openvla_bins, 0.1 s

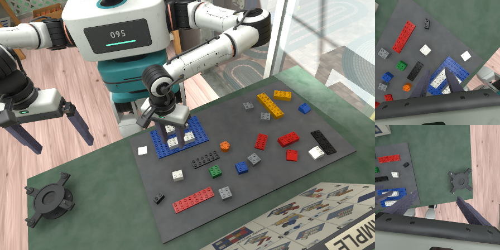R -326 50 626, 10 63 77, -99 16 0, 128. L -46 53 772, 10 62 78, -92 -23 31, 47. Base. Camera 718, -10 -63 -77

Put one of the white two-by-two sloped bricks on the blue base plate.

128 128 128 128 128 128 255 130 146 123 125 108 103 95 128 128 128
